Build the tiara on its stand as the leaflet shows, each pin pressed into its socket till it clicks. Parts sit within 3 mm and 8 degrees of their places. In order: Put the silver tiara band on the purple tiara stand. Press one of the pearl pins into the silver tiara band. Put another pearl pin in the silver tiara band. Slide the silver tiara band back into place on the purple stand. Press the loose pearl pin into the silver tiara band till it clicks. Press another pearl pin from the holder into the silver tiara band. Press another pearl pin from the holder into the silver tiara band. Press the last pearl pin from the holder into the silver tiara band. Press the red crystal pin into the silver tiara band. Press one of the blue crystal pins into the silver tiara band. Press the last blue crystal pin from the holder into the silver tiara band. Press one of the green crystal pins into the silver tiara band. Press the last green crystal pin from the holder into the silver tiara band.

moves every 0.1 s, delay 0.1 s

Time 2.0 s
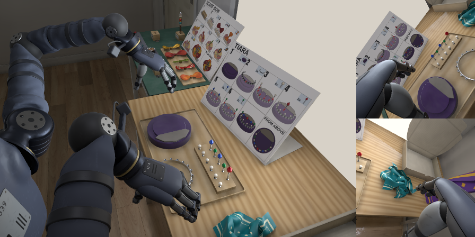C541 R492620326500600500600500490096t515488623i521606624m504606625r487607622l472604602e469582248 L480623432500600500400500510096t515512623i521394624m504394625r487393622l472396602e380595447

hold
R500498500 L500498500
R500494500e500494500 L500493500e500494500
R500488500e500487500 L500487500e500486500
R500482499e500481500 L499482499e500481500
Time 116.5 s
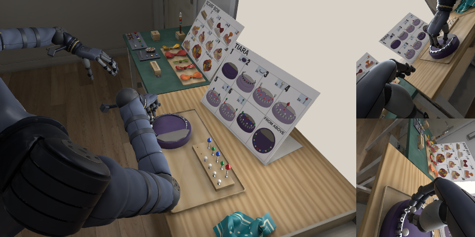C541 R474666445533594510503489599011t515534624i523560625m506560624r490541561l478540555e489641344 L421647490534594492409535522096t515512623i521394624m504394625r487393622l472396602e333591446

R502494501497499509500r500500503l500500502
R503492501496499513500i500501500m500501500r500499504l500499504
R503491501495499515500t501504499i500499500m500499500r500499502l501499503
R503493500495499514500t500502501i500497501m500498501r500499502
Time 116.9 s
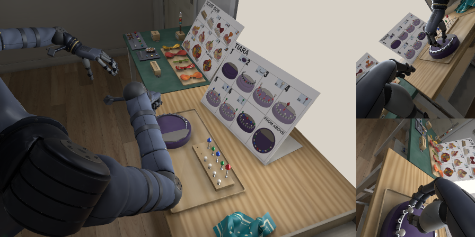C541 R474663445518598506503494600014t515533624i523562625m506562625r490541565l478539558e490639345 L421647490534594492409535522096t515512623i521394624m504394625r487393622l472396602e333591446

R502496500497499510500t500503501i500496500m500497501
R501499500499500505500t500502501i500495500m500496501
Rt500505500i500494500m500495500
Rt500505500i500495500m500494500
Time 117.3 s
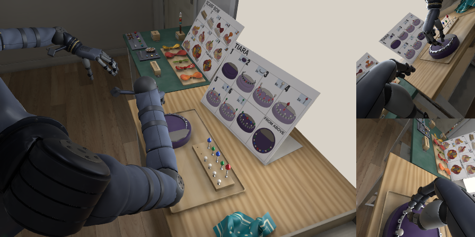C541 R474662445506600502503498600006t515536625i524557626m506558626r490540566l479539559e491638346 L421647490534594492409535522096t515512623i521394624m504394625r487393622l472396602e333591446

Rt500505500i500494500m500494500
Rt500502499i500497499m500498499
Rt501507498i499495498m500496498r500500499l500500499
R500502500t501511496i498493497m499495497r500500497l500500498
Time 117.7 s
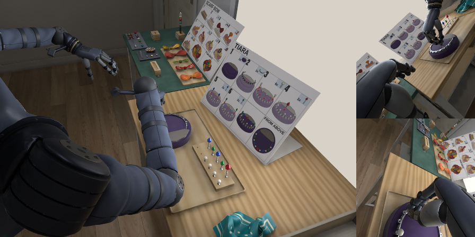C541 R474662445506600502503498600000t515541624i523551626m506552625r490540566l479539559e491638346 L421647490534594492409535522096t515512623i521394624m504394625r487393622l472396602e333591446

R499503499t501513496i499495498m499494498l500500497
R500504499r500500497
R500504499r500500497l501500497
R501505499t502508498i500498499m500498499r500500497
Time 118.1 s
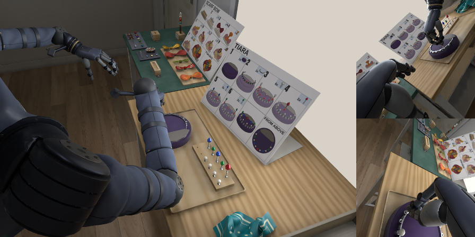C541 R474663445506600502503498600000t514542624i523548625m506550625r490540563l479539556e491638346 L421647490534594492409535522096t515512623i521394624m504394625r487393622l472396602e333591446

R500505499l500501498
R500507499r500501498
R500508499m500498499
R501508499r499502499l500501500
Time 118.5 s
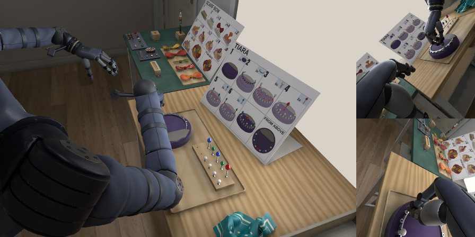C541 R474664445506600503503497600000t514543624i524547624m506550624r491540560l479540554e491639345 L421647490534594492409535522096t515512623i521394624m504394625r487393622l472396602e333591446

R501509499
hold
hold
R501508499
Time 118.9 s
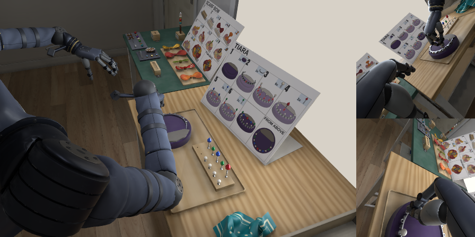C541 R474664445506600503503497600000t514543624i524547624m506549624r490542559l479541554e491639345 L421647490534594492409535522096t515512623i521394624m504394625r487393622l472396602e333591446

hold
hold
R502508498
hold
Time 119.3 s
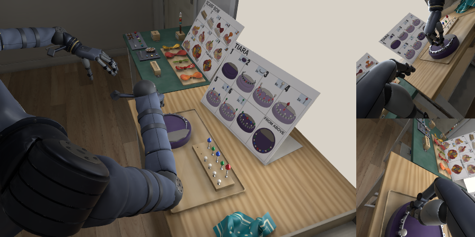C541 R474664445506600503503497600000t514544624i524547624m505550624r490542559l479541554e491639345 L421647490534594492409535522096t515512623i521394624m504394625r487393622l472396602e333591446

R501506499
Rt502508497m500497499
Rt502509497i499500500r500500499l500500499
Rt501504499i500503501m500499500r500500501l500500501
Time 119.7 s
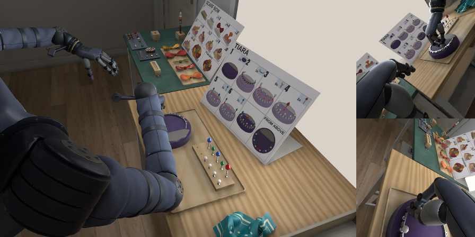C541 R475666444506600502503498600000t514544624i523545624m506550624r490542559l479541554e491640344 L421647490534594492409535522096t515512623i521394624m504394625r487393622l472396602e333591446

R500500500t502507498i500501500m500497499r500500499l500500499
R500499499t501504499i501503501m500498500
R500498498r500500501l501500500
R500496497t501503499m501499500l501499502
R500494497r500499503l500499503
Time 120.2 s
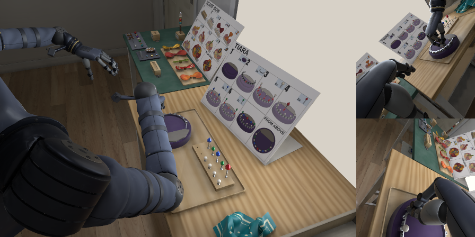C541 R475666444506600502503498600000t514544624i523546624m506550625r490541559l479541553e491640344 L421647490534594492409535522096t515512623i521394624m504394625r487393622l472396602e333591446

R500491498r500499503l500499503
R499489501t501502499i500503500r500500502
R498490506t501498500i502508502m500502499r500500502l500500502
R496492510t501491500i501507500m500509500r500500502l500500502
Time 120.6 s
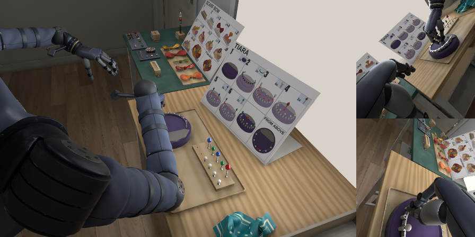C541 R475663443506600502503498600000t515544624i523546624m506551626r490541563l479539557e491639344 L421647490534594492409535522096t515512623i521394624m504394625r487393622l472396602e333591446

R496495508t500486500i501513500m500513500r500500502
R499499504i501515500m500511500r500500502l500500502
Rt500493500i500512500
Rm500502500
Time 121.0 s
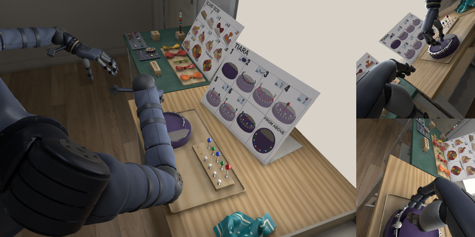C541 R473660446506600502503498600013t515532624i524559625m506563625r490541565l478539559e490637348 L421647490534594492409535522096t515512623i521394624m504394625r487393622l472396602e333591446

Ri499501500
hold
R500500501t500495500i500504500m500504500
R501499502499497500500t500495500i500505500m500505500
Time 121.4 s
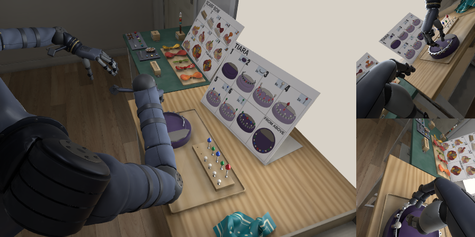C541 R474661446506600502503498600020t515529624i523564625m506565625r490541566l478540560e490637348 L421647490534594492409535522096t515512623i521394624m504394625r487393622l472396602e333591446

R502498503498494500500
R504500505497490500500
R506501508496486500500
R507503509495484499500
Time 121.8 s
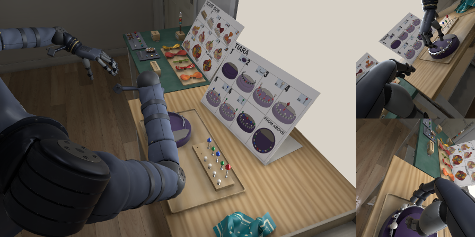C541 R475661448506600499491502600029t515525624i524569625m506569625r490541566l478540560e492635350 L421647490534594492409535522096t515512623i521394624m504394625r487393622l472396602e333591446

R506504510495484499500
R505505510496484500500
R506504509496483500500e508479515
R506504508495483499500e510475517
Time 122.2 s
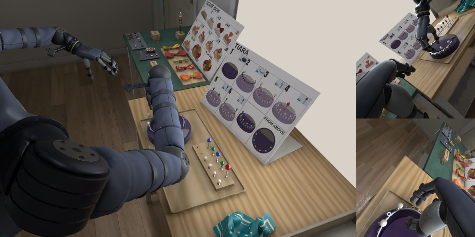C541 R477663452508599493467509594029t515525624i524569625m506569625r490541566l478540560e494628356 L421647490534594492409535522096t515512623i521394624m504394625r487393622l472396602e333591446

R506505508496485499500e507475517
R505504507497488500500
R504502505498491500500e501486511
hold
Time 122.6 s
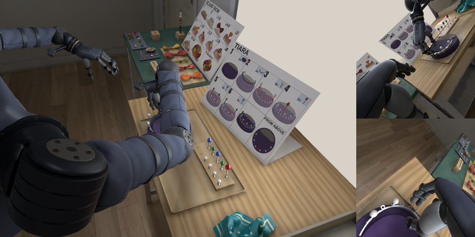C541 R480664456511599489448515584029t515525624i524569625m506569625r490541566l478540560e497618363 L421647490534594492409535522096t515512623i521394624m504394625r487393622l472396602e333591446

hold
R501500500500500500500
hold
hold
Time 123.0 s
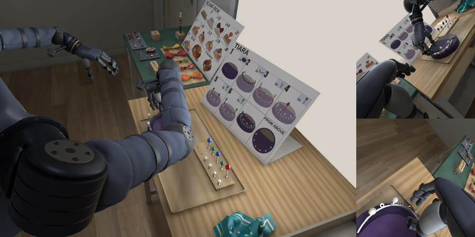C541 R480665456511599489446515583029t515525624i524569625m506569625r490541566l478540560e497616364 L421647490534594492409535522096t515512623i521394624m504394625r487393622l472396602e333591446

R500504499
R501508499e502498500
R501510499
R501509500e502498500
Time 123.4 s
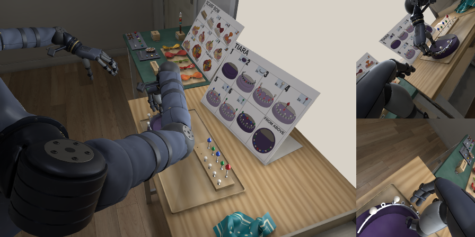C541 R481667456511599489446516583029t515525624i524569625m506569625r490541566l478540560e498616364 L421647490534594492409535522096t515512623i521394624m504394625r487393622l472396602e333591446

R500509500
R501505500e503497500
R501503498
R503500496e508498497
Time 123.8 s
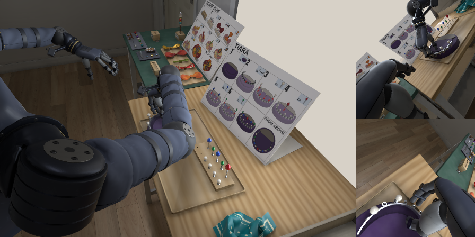C541 R481670456511599489446516583029t515525624i524569625m506569625r490541566l478540560e498615364 L421647490534594492409535522096t515512623i521394624m504394625r487393622l472396602e333591446

R502500494
R502500494
R502500494
R502500495
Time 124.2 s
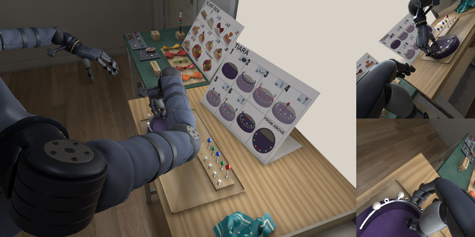C541 R482670454511599489446515583030t515525624i524570625m506570625r490541566l478540560e501616362 L421647490534594492409535522096t515512623i521394624m504394625r487393622l472396602e333591446

R502500495
R502500495
R502500495
R502499496
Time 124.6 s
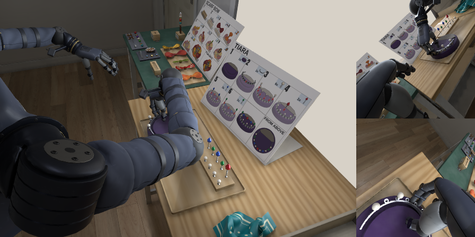C541 R482670451511599489446515583030t515525624i524570625m506570625r490541566l478540560e503616360 L421647490534594492409535522096t515512623i521394624m504394625r487393622l472396602e333591446

hold
R501500499
hold
hold
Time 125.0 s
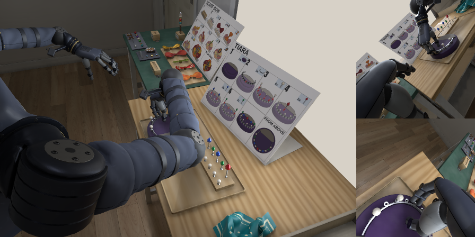C541 R483670451511599489446515583030t515525624i524570625m506570625r490541566l478540560e504617359 L421647490534594492409535522096t515512623i521394624m504394625r487393622l472396602e333591446

R500500500
R499500501i500499500m500499500
R498500502
R498500503
hold
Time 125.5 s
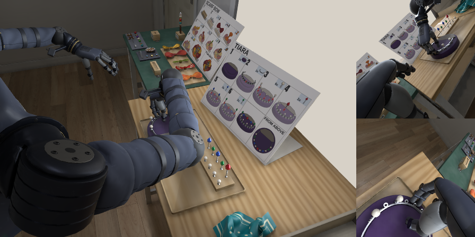C541 R482670451511599489446515583029t515525624i524569625m506569625r490541566l478540560e503617360 L421647490534594492409535522096t515512623i521394624m504394625r487393622l472396602e333591446

hold
R500499500
hold
hold
hold
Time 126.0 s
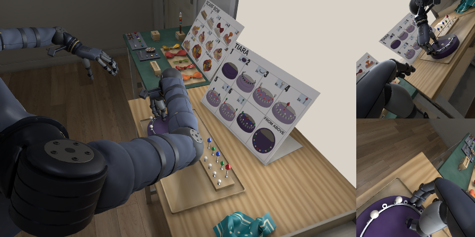C541 R482670452511599489446515583029t515525624i524569625m506569625r490541566l478540560e503616360 L421647490534594492409535522096t515512623i521394624m504394625r487393622l472396602e333591446

R499494500
R499488500t500503500i500496500m500496500
R499487498501503500500t500504500m500495500
R497490495502507500500t500504500i500495500m500495500
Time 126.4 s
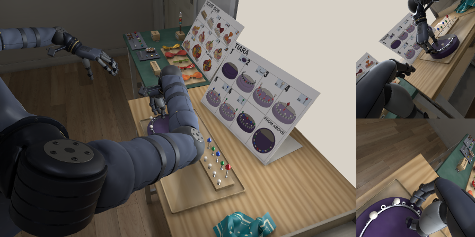C541 R482667452511599489446515583026t515526624i524567625m506567625r490541566l478540560e503616360 L421647490534594492409535522096t515512623i521394624m504394625r487393622l472396602e333591446

R495492493503511501500t500504500
R492493492504513501500t500502500i500499500
R492494491505515501500t500506499i500497499m500497499r500500498l501500498
R491495491505516501500t500501500i500499500m500499500r500499500l501500500
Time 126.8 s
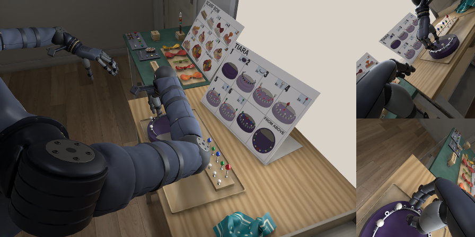C541 R479663449509599493461510592018t515530624i524563625m506563625r490541566l478540560e507618356 L421647490534594492409535522096t515512623i521394624m504394625r487393622l472396602e333591446

R491496491505516501500t500504499i500498499m500498499l500500499
R490496491505515502500t500498501i500501501m500501501l500500501
R493496493504512501500r500500501
R496497495503509501500
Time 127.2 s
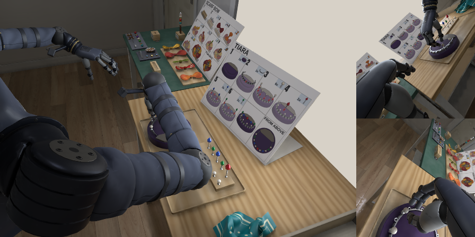C541 R475661445505600499484502599015t515532624i524562625m506562625r490540566l479539559e507624349 L421647490534594492409535522096t515512623i521394624m504394625r487393622l472396602e333591446

R498499498
hold
R500500500
hold
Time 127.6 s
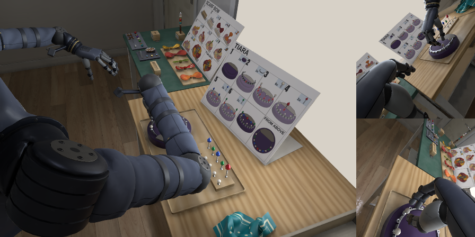C541 R474661445505600501489500599017t515531625i524563626m506563626r490540566l479539560e507626348 L421647490534594492409535522096t515512623i521394624m504394625r487393622l472396602e333591446

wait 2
R499503499t500502500i500498500m500499500
R498507499
R498508499
R499506500
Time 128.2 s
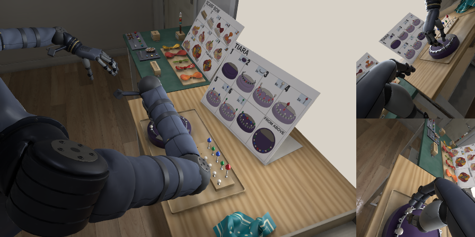C541 R474663444505600500489500599014t515532625i524561626m506562626r490540566l479539560e507627347 L421647490534594492409535522096t515512623i521394624m504394625r487393622l472396602e333591446

R500503500
hold
Rt500505500i500495500m500495500
Ri500494500m500494500
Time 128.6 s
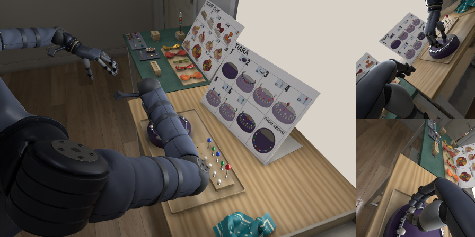C541 R474664444505600500489500599013t515533625i524561626m506562626r490540566l479539560e506627347 L421647490534594492409535522096t515512623i521394624m504394625r487393622l472396602e333591446

Rt500506500i500493500m500494500
Rt500505500i500493500m500494500
Rt500503499i500496499m500496499
Rt500505498i499497498r500500499l500500499
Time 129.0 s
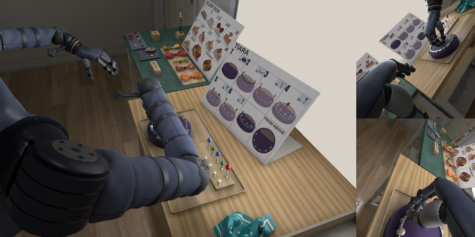C541 R474664444505600501489500599001t515538625i524554627m507555626r490540566l479540560e506627347 L421647490534594492409535522096t515512623i521394624m504394625r487393622l472396602e333591446

Rt501511496i498494497m499494497r500500497l500500497
Rt501510498
Rt501509498r500500497l501500497
Rt501509497i501501500m500493497r500500497
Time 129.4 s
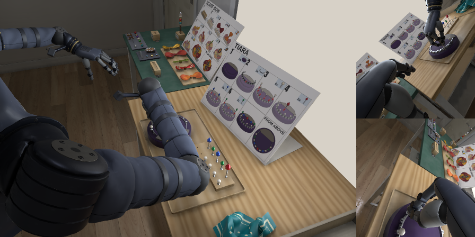C541 R474664444505600501489500599000t515541624i522547624m506554626r490540563l479540557e506627347 L421647490534594492409535522096t515512623i521394624m504394625r487393622l472396602e333591446

R501501500t502510497m500492496r500500497l500500498
R502501500r500500497l500500498
R503502500t501511496i500500499m499490495r500500497l500500498
R503503499r500501497l500501498
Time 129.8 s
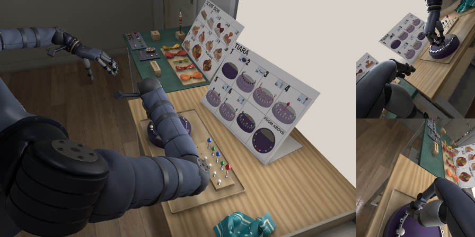C541 R474664445505600501489500599000t515542624i523546624m507554626r490540560l479540554e506627347 L421647490534594492409535522096t515512623i521394624m504394625r487393622l472396602e333591446

R502505499t501511496l500501498e502499499
R501506499
Rm499489495r500501499l500501499
hold
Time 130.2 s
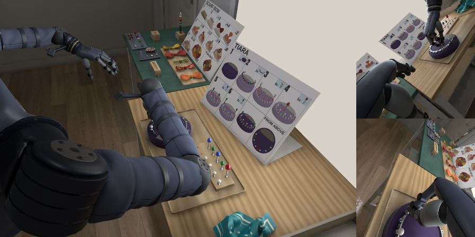C541 R474664445505600501489499599000t515543624i523546624m506554626r490541557l479541552e507627347 L421647490534594492409535522096t515512623i521394624m504394625r487393622l472396602e333591446

Rt501507497m500494497r500501499l500501499
Rt501506498m501496498r500501500l500500501
Ri500501501r500501501
R501503499t501502499i500503500m500499498r500500503
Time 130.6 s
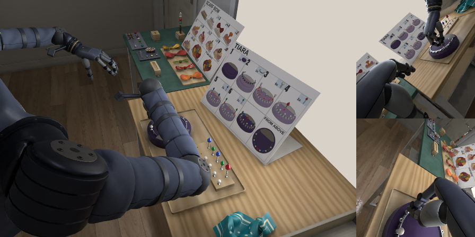C541 R474664445505600501489499599000t515543623i523547624m506552626r490542557l479542552e507627347 L421647490534594492409535522096t515512623i521394624m504394625r487393622l472396602e333591446

R500501500t500498500i501507502m500501499r500499504l500500503
R500497501t500488501i500512500m500509499r500498507l500499504
R500494502t500486501i500513501m501509499
R499493505t500490501i499511499m501508499r500500504l500499504
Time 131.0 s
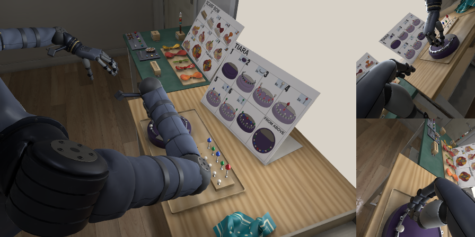C541 R475663445505600500489500599004t515538624i524556626m506558625r490540563l478541556e507626347 L421647490534594492409535522096t515512623i521394624m504394625r487393622l472396602e333591446

R498494508i500504499m500503500l500499503
R498497509r500500501
R499499509i500499500
R500500505t500501500
